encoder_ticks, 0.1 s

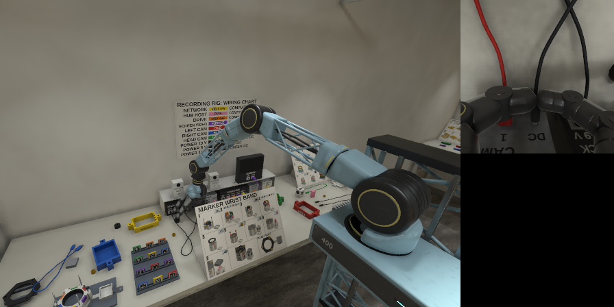R joints 83 75 14 66 -12 39 -71, 297 -793 827, 11 0 -99, 99 2 11, 0, tips 0 -13 158, 30 109 169, 0 9 160, -30 109 169. Torso joints 692. Base. Camera 649 216 1636, -45 -80 -39, -88 47 5
2992,2899,2208,2801,1914,2492,1235,0,0,-13,158,30,109,169,0,9,160,-30,109,169,692,0,0,2048

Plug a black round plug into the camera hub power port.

2992,2904,2208,2795,1914,2495,1234,1,0,-11,156,30,106,171,0,5,157,-30,107,170,692,0,0,2048
